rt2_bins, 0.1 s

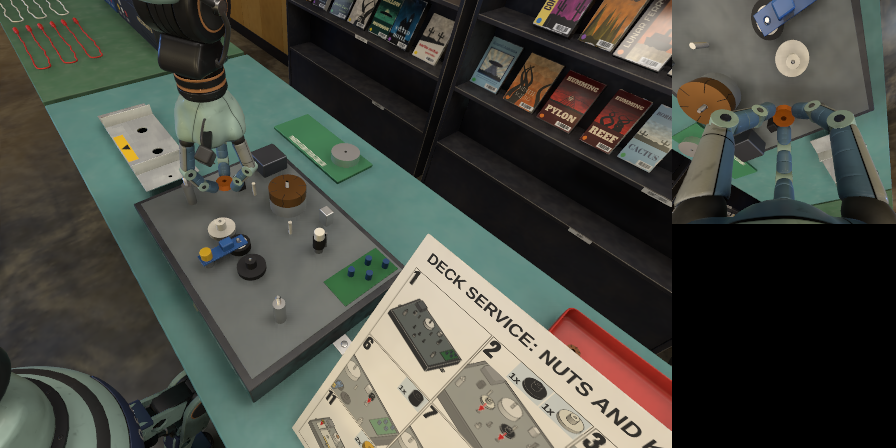R 321 127 910, 0 0 -100, -45 89 0, 22, tips 0 -19 147, 16 9 146, -16 10 146. Base. Camera 138 -286 1295, 49 45 -75, 72 -69 6

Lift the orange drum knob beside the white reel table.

0 128 128 124 128 128 128 242 128 128 128 128 128 128 128 128 128 128 128 128
